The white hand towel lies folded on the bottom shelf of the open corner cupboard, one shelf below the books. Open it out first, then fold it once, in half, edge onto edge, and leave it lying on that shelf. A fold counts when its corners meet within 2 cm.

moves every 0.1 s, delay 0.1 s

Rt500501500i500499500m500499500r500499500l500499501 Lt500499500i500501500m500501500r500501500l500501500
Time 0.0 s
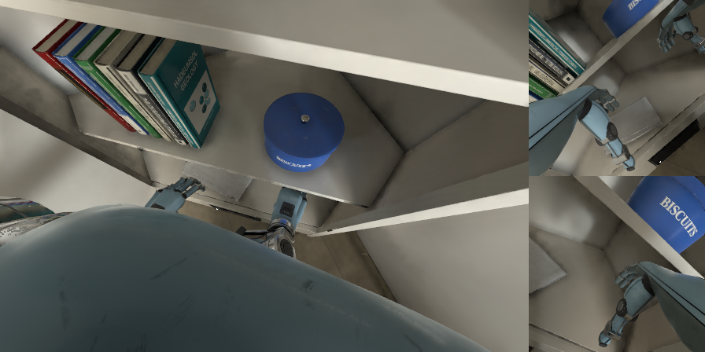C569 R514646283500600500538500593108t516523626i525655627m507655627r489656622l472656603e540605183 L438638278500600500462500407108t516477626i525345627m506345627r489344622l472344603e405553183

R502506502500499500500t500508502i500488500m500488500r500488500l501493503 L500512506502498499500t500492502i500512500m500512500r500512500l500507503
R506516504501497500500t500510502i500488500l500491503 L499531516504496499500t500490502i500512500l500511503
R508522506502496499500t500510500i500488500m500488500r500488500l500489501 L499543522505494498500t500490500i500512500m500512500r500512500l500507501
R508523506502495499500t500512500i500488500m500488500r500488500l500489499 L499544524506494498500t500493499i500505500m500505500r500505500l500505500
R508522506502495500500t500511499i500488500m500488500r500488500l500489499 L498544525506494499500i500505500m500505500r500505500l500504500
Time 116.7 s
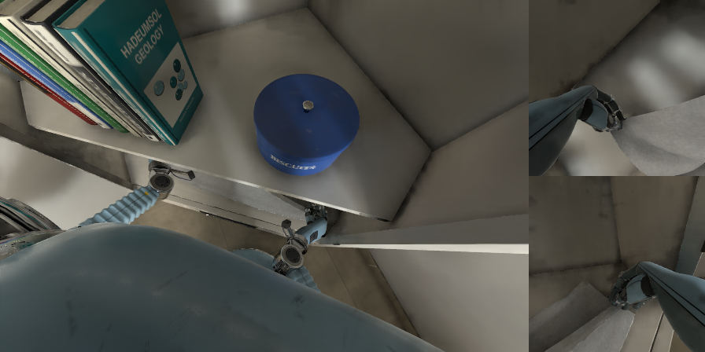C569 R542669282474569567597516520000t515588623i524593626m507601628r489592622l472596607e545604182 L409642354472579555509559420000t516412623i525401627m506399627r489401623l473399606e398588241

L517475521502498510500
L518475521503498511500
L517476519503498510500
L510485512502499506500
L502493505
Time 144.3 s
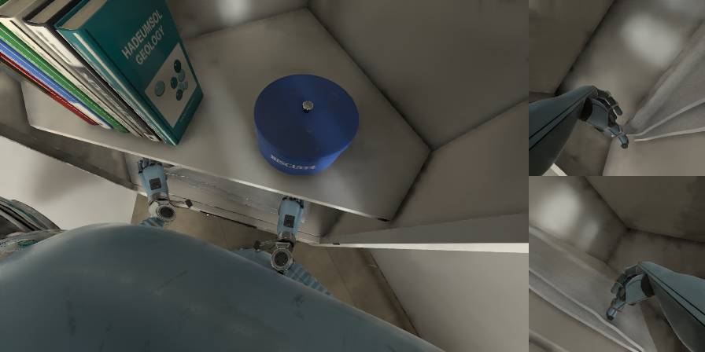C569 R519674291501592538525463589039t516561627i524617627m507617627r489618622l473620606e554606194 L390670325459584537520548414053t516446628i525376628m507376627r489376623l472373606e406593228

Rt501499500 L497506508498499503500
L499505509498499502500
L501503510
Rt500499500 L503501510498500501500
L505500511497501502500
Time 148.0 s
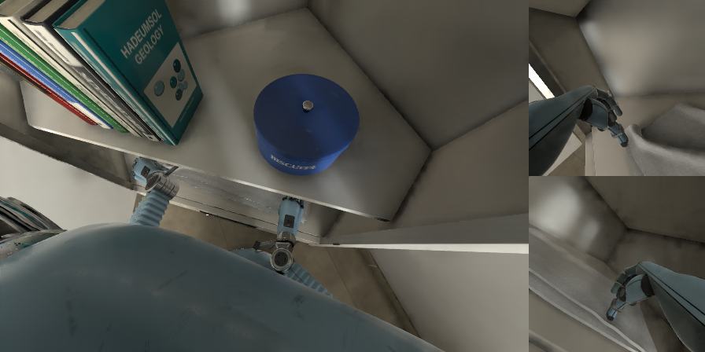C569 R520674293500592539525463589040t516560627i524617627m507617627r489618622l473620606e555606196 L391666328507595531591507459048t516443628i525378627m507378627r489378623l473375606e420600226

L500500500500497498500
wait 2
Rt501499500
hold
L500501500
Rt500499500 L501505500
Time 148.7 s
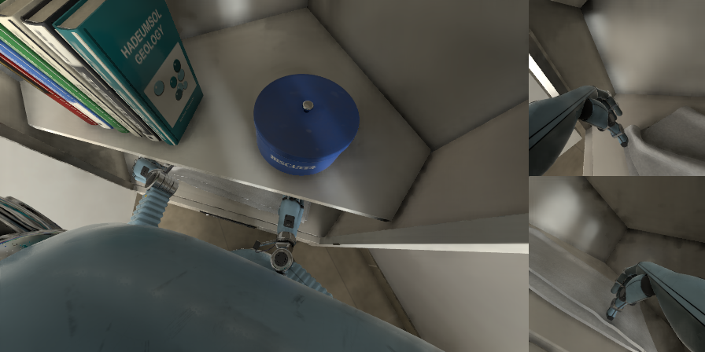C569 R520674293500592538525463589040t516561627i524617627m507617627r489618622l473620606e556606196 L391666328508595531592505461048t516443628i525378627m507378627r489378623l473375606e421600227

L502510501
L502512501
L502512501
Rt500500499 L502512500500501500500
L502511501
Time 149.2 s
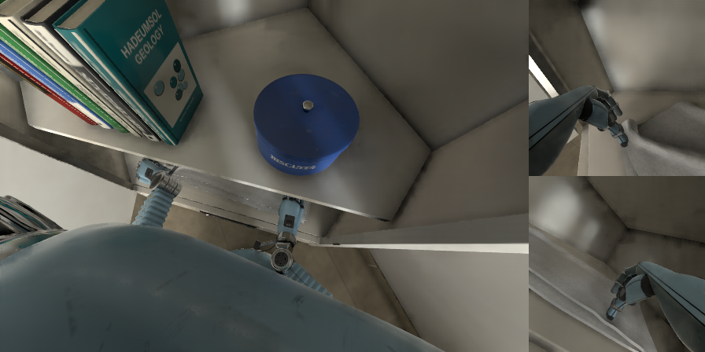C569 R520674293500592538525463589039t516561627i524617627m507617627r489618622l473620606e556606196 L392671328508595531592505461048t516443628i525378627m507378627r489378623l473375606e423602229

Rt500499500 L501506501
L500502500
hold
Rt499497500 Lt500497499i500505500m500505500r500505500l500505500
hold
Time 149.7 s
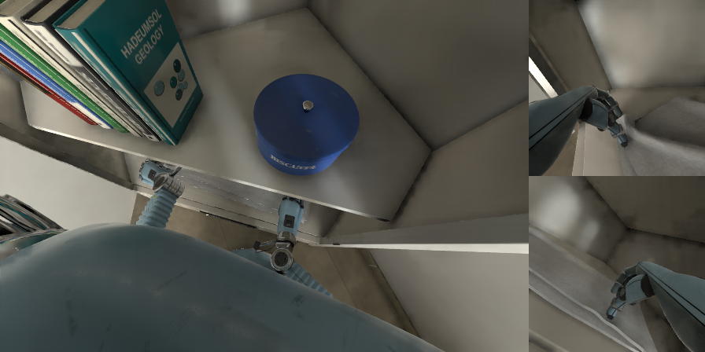C569 R520674293500592539525463589038t516562627i524617627m507617627r489618622l473620606e555606196 L393674328509595531592505460048t516443628i525378627m507379627r489378623l473375606e424602230

Lt500496499i500505500m500505500r500505500l500505500
Lt500495499i500505500m500505500r500505500l500505500
Lt500495499i500505500m500505500r500505500l500505500
Lt500495499i500505500m500505500r500505500l500505500
Lt499495502i500505500m500505500r500505500l500505500
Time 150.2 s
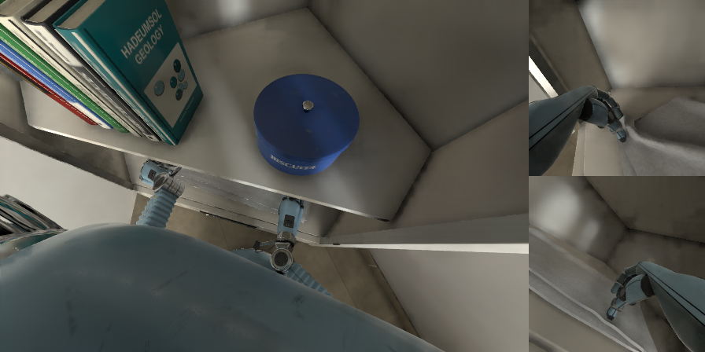C569 R520674293500592539525463589039t516561627i524617627m507617627r489618622l473620606e555606196 L393674328509595531592505460029t517434626i525388627m507388628r489387623l473385606e424602230

Lt500495500i500505500m500505500r500505500l500505500
Lt500494499i500505500m500505500r500505500l500505500
Li500505500m500505500r500505500l500505500
Rt500497500 Li500505500m500505500r500505500l500505500
Li500505500m500505500r500505500l500505500
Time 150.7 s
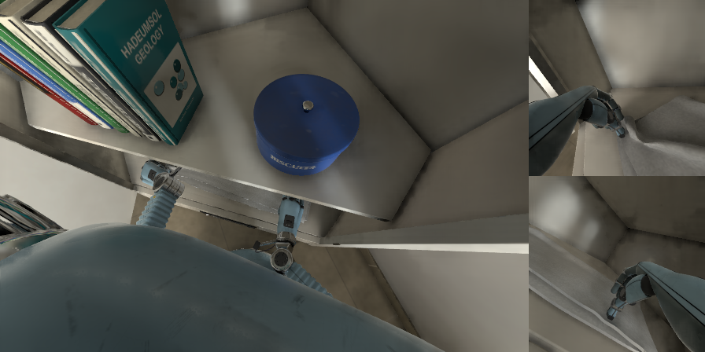C569 R520674293500592539525463589039t516561627i524617627m507617627r489618622l473620606e555606196 L393674328509595531592505460014t517426626i525395627m507396628r489395623l472393606e424602230

Li500505500m500505500r500505500l500505500
Li500505500m500505500r500505500l500505500
Lt499497500i500505500m500505500r500505500l500505500
Rt500498500 Lt500495500i500505500m500505500r500505500l500505500
Li500505500m500505500r500505500l500505500
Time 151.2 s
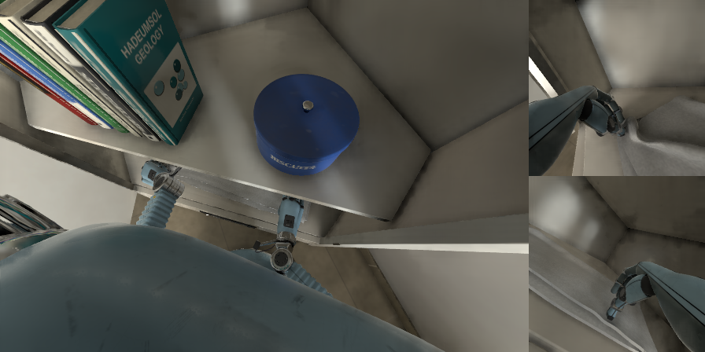C569 R520674293500592539525463589039t516561627i524617627m507617627r489618622l473620606e555606196 L393674328509595531592505460003t516423627i525403627m507404628r489403623l472401606e424602230

Lt500500499i500505500m500505500r500505500l500505500
Lt500498499i500506500m500506499r500505500l500505500
Lt500494498i499503499m500502498
Lt501484495i498507497m499504497
Lt502476491i497511495m499507496
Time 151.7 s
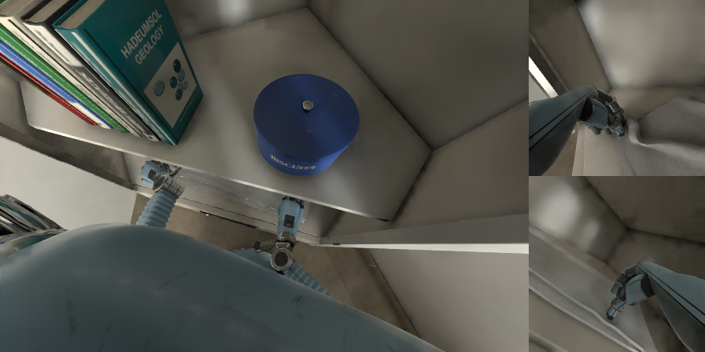C569 R520674293500592539525463589039t516561627i524617627m507617627r489618622l473620606e555606196 L393674328509595531592505460000t516422626i525407628m507404628r489409623l472407606e424602230

Lt503475489i497513494m499510496
hold
Lt502476488i496515494m499513496
Li496515495
Lt504480490i497516495
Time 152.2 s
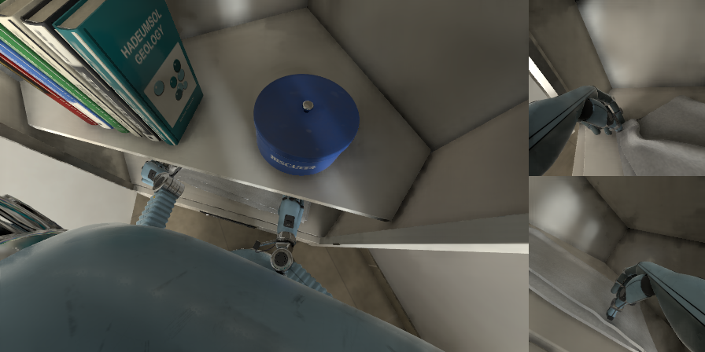C569 R520674293500592539525463589039t516561627i524617627m507617627r489618622l473620606e555606196 L393674328509595531592505460000t514415624i523407626m505408626r489410623l472407606e424602230

Rt500499500
hold
hold
hold
Lt504481490i495515495m500508498
Ll500499500
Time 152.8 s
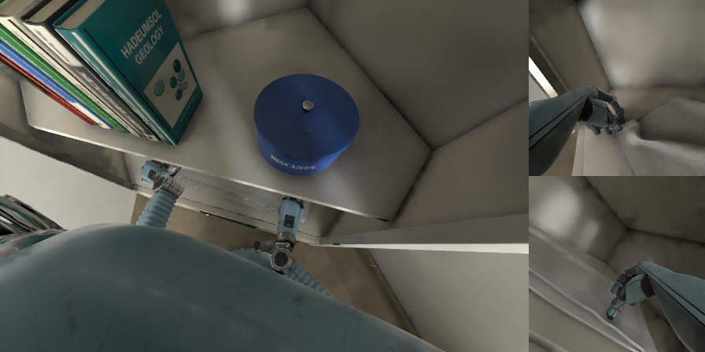C569 R520674293500592539525463589039t516561627i524617627m507617627r489618622l473620606e555606196 L393674328509595531592505460000t515414624i526408627m505410627r489410623l472407606e424602230

Lt502491496i497505498m501500499r500493501l499493501
Lt501512503i499488501m501483500r500480501l499482502
Lt501523504i499477501m501476500r500474500l500476500
Lt501528504i501474500m500479500l501483500
Lt502521502i498477498m500481499r500489499l501487498
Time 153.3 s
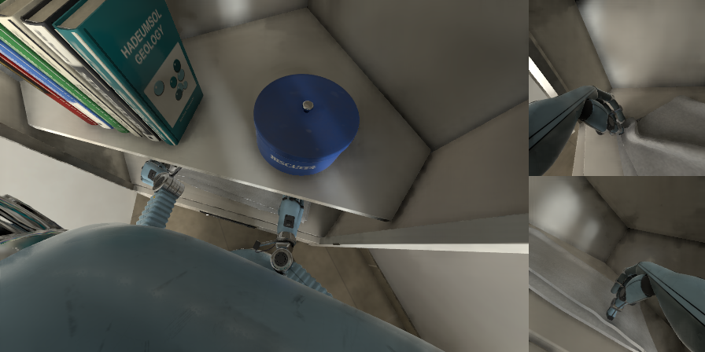C569 R520674293500592539525463589039t516561627i524617627m507617627r489618622l473620606e555606196 L393674328509595531592505460027t516431627i526388628m506388628r489385623l472384607e424602230

Lt500510501i497487499
Lt500502501i498498500m500496500
Lt500499499i500504501m500502501
Lt500498498
Lm500502500
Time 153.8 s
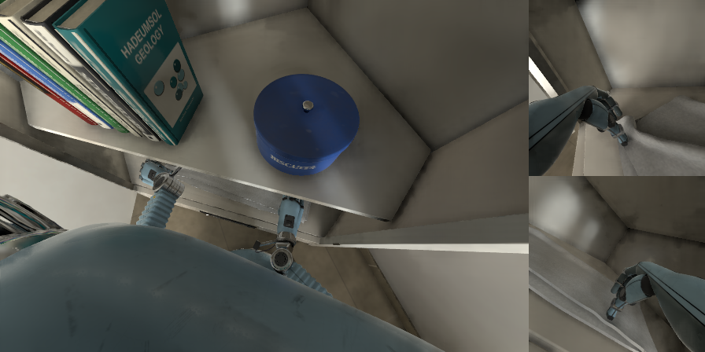C569 R520674293500592539525463589039t516561627i524617627m507617627r489618622l473620606e555606196 L393674328509595531592505460045t516441629i525380627m506379627r489381623l472377606e424602230

hold
hold
L501500503
L502500505
L501500506500499500500
L501501505
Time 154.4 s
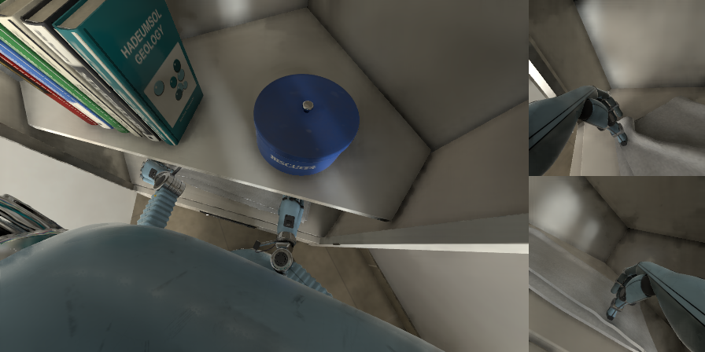C569 R520674293500592539525463589039t516561627i524617627m507617627r489618622l473620606e555606196 L393674330508595531592505461044t516441628i525381627m506381627r489381623l472377606e425603231

hold
L501500501
hold
hold
hold
L500500500497500499500i500502500m500501500r500505500l500506500
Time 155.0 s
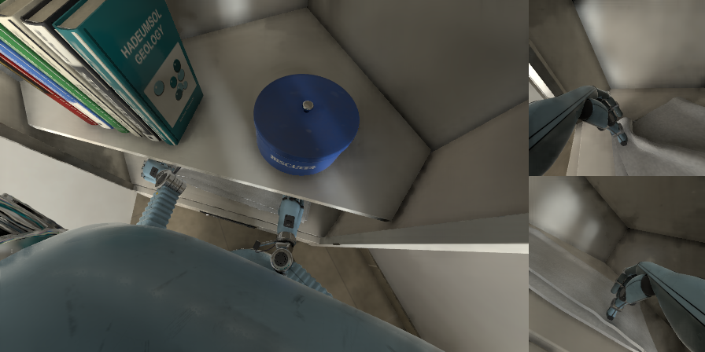C569 R520674293500592539525463589039t516561627i524617627m507617627r489618622l473620606e555606196 L394675331508595531592505461044t516441628i525381627m506381627r489381623l472377606e425603232

L500500500493501497500t500494500i500505500m500503500
L500500501490501496500t501489499i499508499m500504499
L500501500490501496500t501489499i499508499m500505499r500503500
Lt500489498i500509499m500509500r500508500l501508500
Lt500495498m500507500r500509500
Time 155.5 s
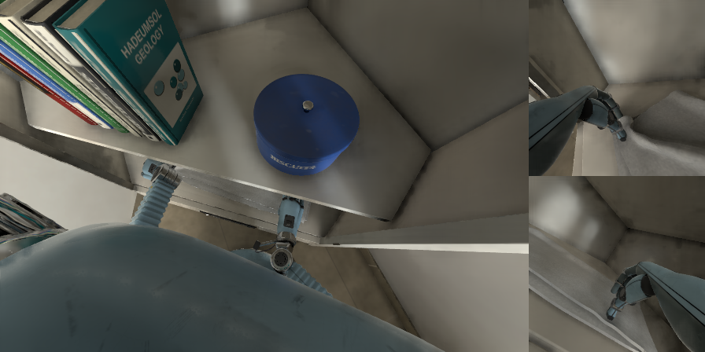C569 R520674293500592539525463589039t516561627i524617627m507617627r489618622l473620606e555606196 L394675331513597519592495460029t517432627i524388627m506385626r489386623l472383606e421602235

Lt500499499i500503500m500505500r500508500l500508500
Lt500498499i500503500m500504500r500505500l500505500
Lt500490498i499507499m500505499
Lt501482496i499512498m500507499r500502500
Lt501483494i499511498m500507499r500502500l500502500
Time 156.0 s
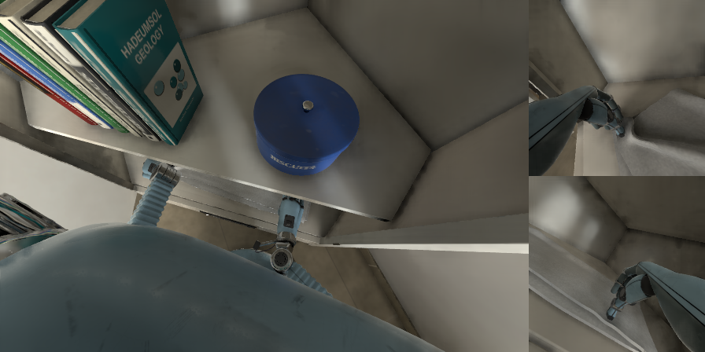C569 R520674293500592539525463589039t516561627i524617627m507617627r489618622l473620606e555606196 L394675330514597518591494460006t517419626i524399626m506395626r489397623l473394606e421602235

Lt501485492i499513498m500510499r500507500l500507500
Lt502485492i499514497m500509499r500507500l500508500
Lt502486493r500506500
hold
hold
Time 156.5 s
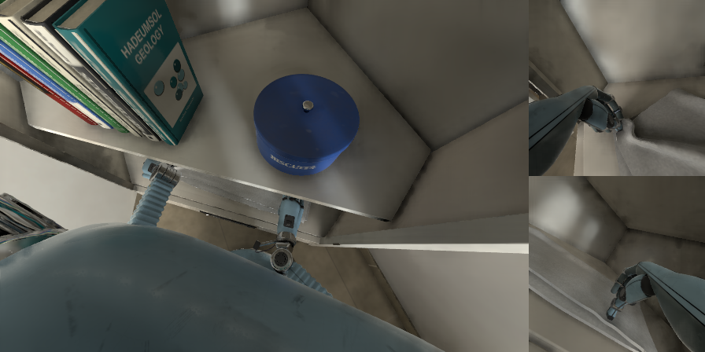C569 R520674293500592539525463589039t516561627i524617627m507617627r489618622l473620606e555606196 L394675330514597518591494460000t516415624i525402626m506402626r489405623l472402606e421602235

L508485511502504504500m500506499e497499502
L515471522503508509500e497499504
L519466526504510510500
L520468526505510510500
L521469526505509509500
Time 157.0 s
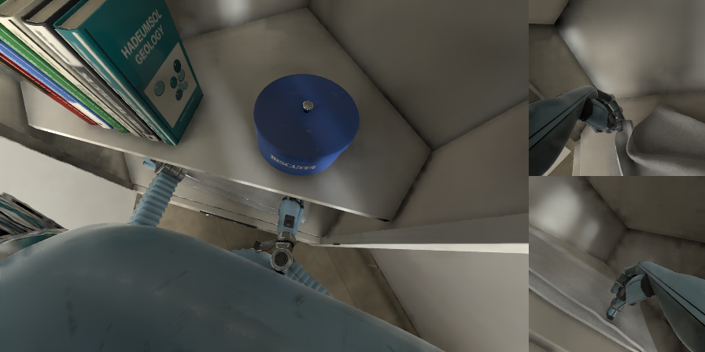C569 R520674293500592539525463589039t516561627i524617627m507617627r489618622l473620606e555606196 L401662341503597523585510448000t516415624i525402626m507402626r489405623l472402606e420602238

L522470525504509508500
L523472523504508507500
L524472523505508507500e500501512
L526474524505508507500e500501514
L526475525504508506500
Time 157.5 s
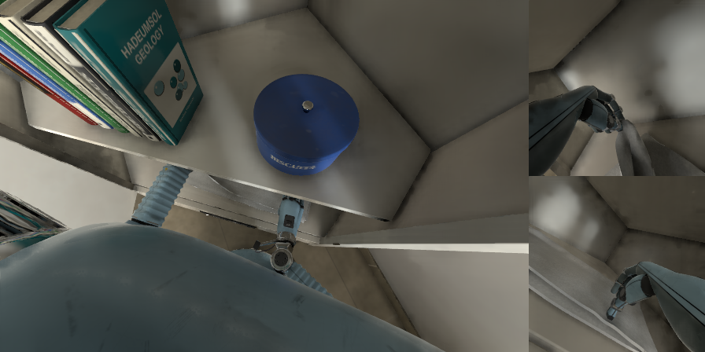C569 R520674293500592539525463589039t516561627i524617627m507617627r489618622l473620606e555606196 L414646354493595531573526437000t516415624i525402626m507403626r489405623l472402606e421603244

L529478527504508506500
L531480529505508506500
L533482531505508507500
L533484532505508506500e511501528
L530489530504507505500e510500526
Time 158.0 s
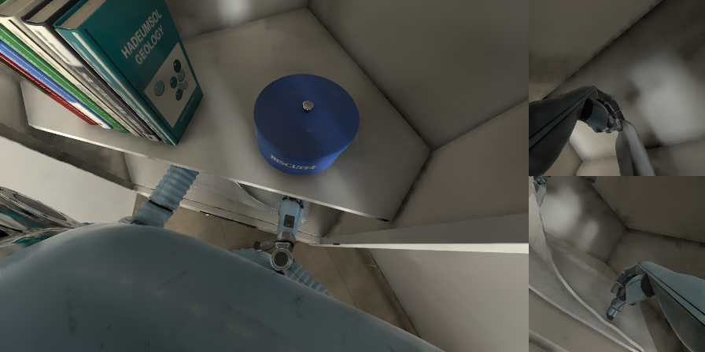C569 R520674293500592538525463589039t516561627i524617627m507617627r489618622l473620606e555606196 L431636371487591540559540430000t516415624i525402626m507403626r489405623l472402606e427605256

L524495525503506504500e510500522
L515506518502504503500e507500516
L505516512
L495522504499501499500
L487523497498500497500
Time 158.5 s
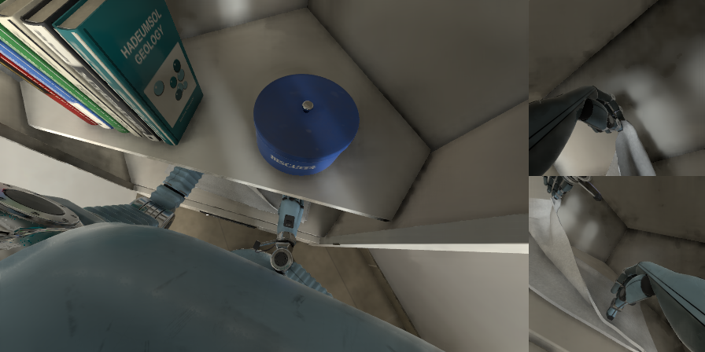C569 R520674293500592538525463589039t516561627i524617627m507617627r489618622l473620606e555606196 L437639380485589544553544428000t516415624i525402626m507403626r489405623l472402606e431605264

L478520489498497496500
L473515484497495495500
L471511479496494494500
L470509477496493493500
L471509477497492493500e488497484
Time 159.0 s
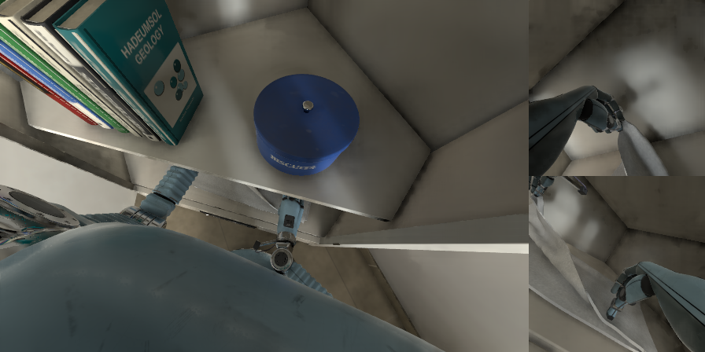C569 R520674293500592538525463589039t516561627i524617627m507617627r489618622l473620606e555606196 L424648372491592537562535430000t516415624i525402626m507403626r489405623l472402606e427604259

L474511479497492494500
L477513479496492494500
L479515479496491494500
L481515479497491494500
L482517478497491494500
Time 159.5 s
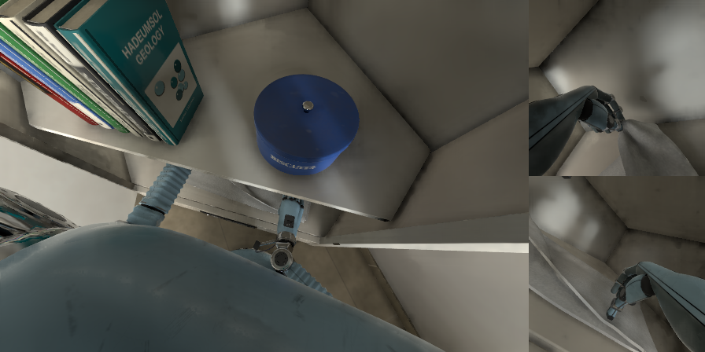C569 R520674293500592539525463589039t516561627i524617627m507617627r489618622l473620606e555606196 L410657359498595530577520440000t516415624i525402626m507403626r489405623l472402606e423604250

L484518478496491494500
L484518478496492494500
L485518478497492494500
L486518479497492494500e497499492
L487518480497493495500
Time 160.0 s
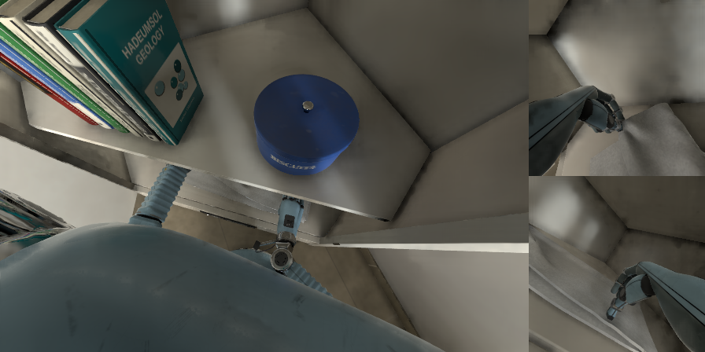C569 R520674293500592539525463589039t516561627i524617627m507617627r489618622l473620606e555606196 L402667347505597524588507452000t516415624i525402626m507403626r489405623l472402606e423604245

L487515481498494496500
L493509488499497497500
L498503496499499499500
hold
hold
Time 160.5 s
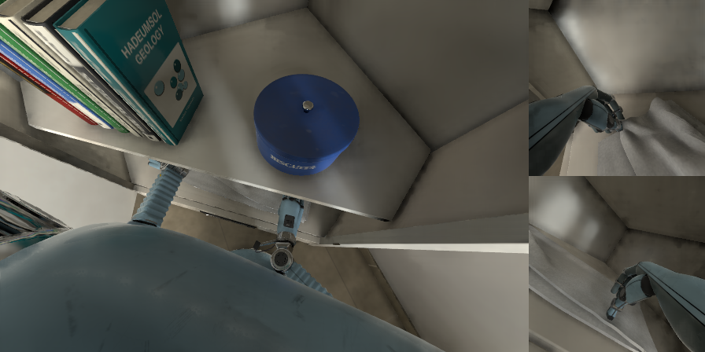C569 R520674293500592539525463589039t516561627i524617627m507617627r489618622l473620606e555606196 L399671341508597522590502457000t516415624i525402626m507403626r489405623l472402606e423604243

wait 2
L496502494
L492504488500500499500
L491505485
L492504486499501499500
L492504486499501498500
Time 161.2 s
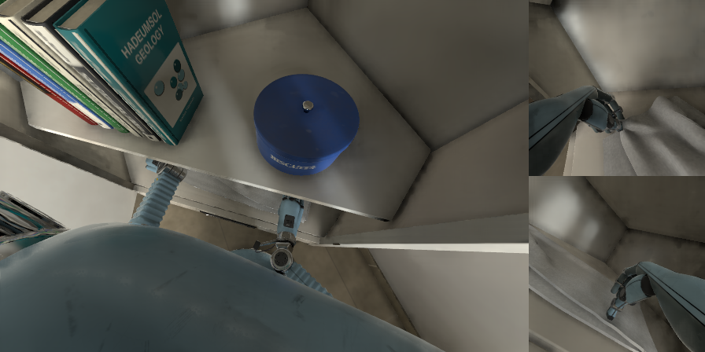C569 R520674293500592539525463589039t516561627i524617627m507617627r489618622l473620606e555606196 L396673336509597521590501457000t516415624i525402626m507403626r489405623l472402606e421602238

L492504488499500498500
L493503488
L494503489499500499500
hold
L499500498499500499500
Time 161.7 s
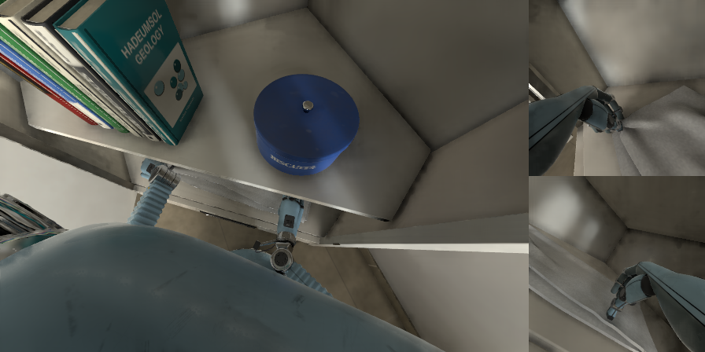C569 R520674293500592539525463589039t516561627i524617627m507617627r489618622l473620606e555606196 L392675330512597520590498456000t516415624i525402626m507403626r489405623l472402606e419601234

hold
hold
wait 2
L500500497
L499500494
L499500492500499500500
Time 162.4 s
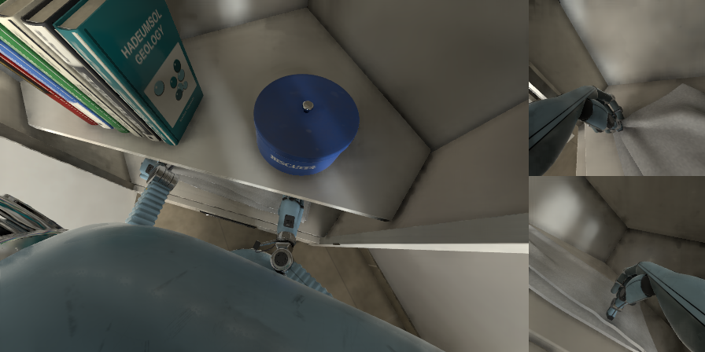C569 R520674293500592539525463589039t516561627i524617627m507617627r489618622l473620606e555606196 L392675330513597519590497456000t516415624i525402626m507403626r489405623l472402606e418601234

L500500493
L500500496
hold
hold
L501500497
